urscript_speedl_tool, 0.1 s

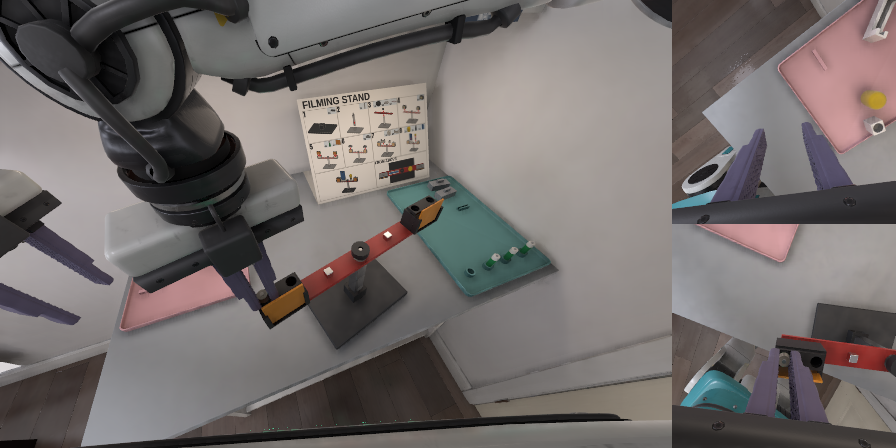R -96 275 127, 0 100 0, 82 0 57, 13. L -352 297 133, 0 100 0, 14 0 99, 45. Base. Head -3 48. Camera 1354, 0 74 67, 100 0 0

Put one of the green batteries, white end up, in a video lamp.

speedl(in_tool([0.000, 0.000, 0.000, 0.00, 0.00, 0.00]), a=5) # right
rq_move(206) # right
speedl(in_tool([0.000, 0.000, 0.000, 0.00, 0.00, 0.00]), a=5) # left
rq_move(164) # left
set_base([0.000, 0.000, 0.00])
set_head([0.00, 0.00])
